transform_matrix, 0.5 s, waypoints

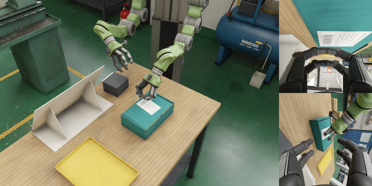R 631 -85 218, 42 72 -56, 28 48 83, 65, tips 19 -41 147, 18 40 147, -18 40 147, -18 -41 146. L 752 50 116, 64 -30 -71, 43 90 0, 0, tips 18 6 129, 18 -4 129, -18 -5 131, -18 5 130. Base. Camera 1652 341 1018, -70 -24 -67, -32 95 0
right matrix: -0.864 0.282 0.417 0.631 0.503 0.483 0.717 -0.085 0.001 0.829 -0.559 0.218; gripper: 0.065; thumb: 0.019 -0.041 0.147; index: 0.018 0.040 0.147; middle: -0.018 0.040 0.147; ring: -0.018 -0.041 0.146
left matrix: -0.639 0.428 0.640 0.752 0.302 0.904 -0.304 0.050 -0.708 -0.001 -0.706 0.116; gripper: 0.000; thumb: 0.018 0.006 0.129; index: 0.018 -0.004 0.129; middle: -0.018 -0.005 0.131; ring: -0.018 0.005 0.130
base: 0.000 0.000 0.000

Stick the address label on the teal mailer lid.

right matrix: -0.864 0.281 0.418 0.630 0.503 0.484 0.716 -0.084 -0.001 0.829 -0.559 0.218; gripper: 0.066; thumb: 0.019 -0.042 0.147; index: 0.018 0.041 0.147; middle: -0.018 0.041 0.147
left matrix: -0.639 0.429 0.638 0.748 0.302 0.903 -0.304 0.052 -0.707 -0.002 -0.707 0.128; thumb: 0.018 -0.007 0.120; index: 0.018 0.018 0.113; middle: -0.018 0.018 0.112; ring: -0.018 -0.018 0.112
